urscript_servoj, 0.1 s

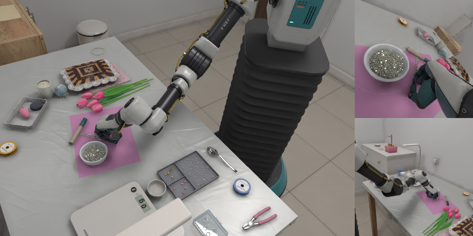R joints 31 29 50 -15 -80 90, 448 -608 -2, -1 -5 -100, -21 -98 5, 0, tips 17 35 106, 19 56 108, 6 43 71, -10 40 63, -21 39 57. Torso joints 322. Camera 1093 -305 817, -71 -7 -70, -17 98 8
servoj([0.5428, 0.4993, 0.8764, -0.2657, -1.3977, 1.5783])
rq_move(255)
set_thumb([0.017, 0.035, 0.106])
set_index([0.019, 0.056, 0.108])
set_middle([0.006, 0.043, 0.071])
set_ring([-0.010, 0.040, 0.063])
set_little([-0.021, 0.039, 0.057])
set_torso([0.322])

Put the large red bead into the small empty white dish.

servoj([0.5431, 0.4990, 0.8751, -0.2657, -1.3970, 1.5783])
set_thumb([0.017, 0.038, 0.105])
set_index([0.019, 0.053, 0.107])
set_middle([0.006, 0.043, 0.069])
set_ring([-0.010, 0.041, 0.061])
set_little([-0.021, 0.039, 0.056])
